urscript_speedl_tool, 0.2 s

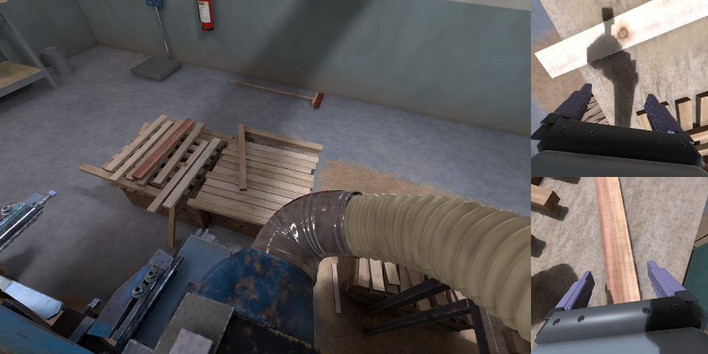R 589 589 -602, 59 80 12, 20 0 -98, 94. L 1381 500 -99, 0 100 -5, -77 -3 -64, 94. Base. Camera 1531, 4 77 64, 100 -5 0

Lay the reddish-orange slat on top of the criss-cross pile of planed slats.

speedl(in_tool([-0.069, 0.002, 0.095, 0.00, 0.00, 0.00]), a=5) # right
rq_move(0) # right
speedl(in_tool([0.000, 0.000, 0.000, 0.00, 0.00, 0.00]), a=5) # left
rq_move(0) # left
set_base([0.000, 0.000, 0.00])
